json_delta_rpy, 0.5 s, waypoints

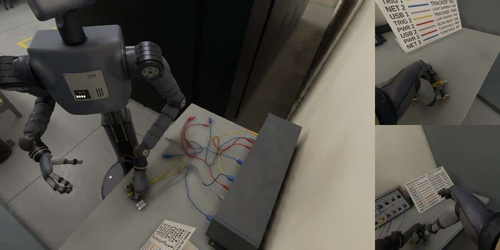R 314 -116 242, 22 86 -46, 97 -14 20, 96, tips 15 -12 123, 21 106 124, 4 106 125, -13 107 122, -28 104 102. L 342 51 2, 15 -53 -84, -96 -29 1, 0, tips 21 -34 107, 19 -57 109, 7 -43 74, -10 -40 66, -22 -39 60. Base. Camera 749 209 979, -62 16 -77, 22 98 3

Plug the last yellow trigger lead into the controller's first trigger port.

{"right": {"position": {"x": 0.6, "y": 0.1, "z": -0.1}, "thumb": {"thumb_x": -0.1, "thumb_y": 0.1, "thumb_z": 0.0}, "index": {"index_x": 0.0, "index_y": -0.1, "index_z": 0.0}, "middle": {"middle_x": 0.0, "middle_y": -0.1, "middle_z": 0.0}, "ring": {"ring_x": 0.0, "ring_y": -0.1, "ring_z": 0.0}, "little": {"little_x": 0.0, "little_y": -0.1, "little_z": 0.1}}, "left": {"position": {"x": -1.3, "y": 1.3, "z": -5.1}, "rotation": {"roll": 0.3, "pitch": -0.2, "yaw": 0.1}, "thumb": {"thumb_x": 0.3, "thumb_y": -25.0, "thumb_z": -16.6}, "index": {"index_x": 5.6, "index_y": 24.3, "index_z": -18.4}, "middle": {"middle_x": 0.1, "middle_y": -0.1, "middle_z": -5.4}, "ring": {"ring_x": 0.0, "ring_y": 0.0, "ring_z": -4.6}, "little": {"little_x": 1.1, "little_y": -1.0, "little_z": -3.4}}, "base": {"forward": 0.1, "left": 0.0, "turn_left": 0.0}}
